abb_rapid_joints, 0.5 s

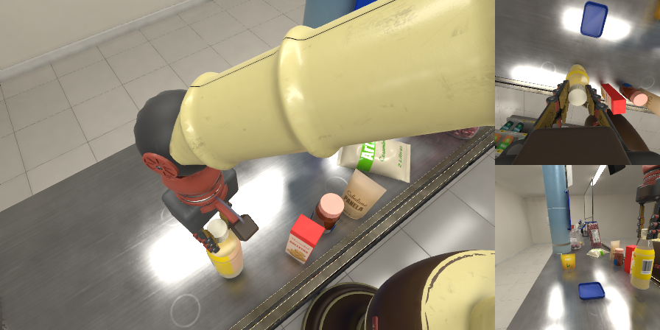R joints 9 5 27 93 0 55 22, 567 -85 277, 0 0 -100, -52 -86 0, 33. Torso joints 330. Camera 465 70 762, 13 -52 -84, -98 -18 -4
MoveAbsJ [9.1,5.2,27.0,92.9,0.0,54.6,22.0], vmax, fine, tool0;
g_MoveTo 33.5;
Set_torso [330.0];

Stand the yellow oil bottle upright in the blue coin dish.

MoveAbsJ [9.7,5.7,26.6,92.1,0.0,55.4,21.4], vmax, fine, tool0;
g_MoveTo 14.6;
